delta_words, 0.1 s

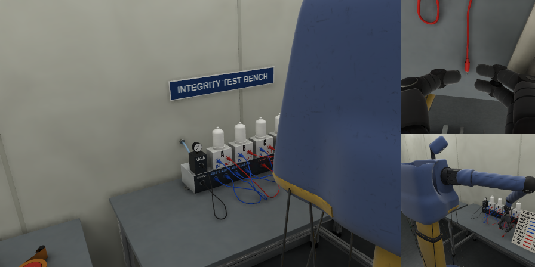R 570 722 1397, 7 99 -12, 86 1 51, 24, tips 0 -24 158, 15 23 160, -15 23 160. Base. Camera 799, -2 32 95, 100 6 0

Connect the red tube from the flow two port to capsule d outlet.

R right 4 down 3 near 6 ccw 5 open 1t500499501i500500500m500500500 B500500500
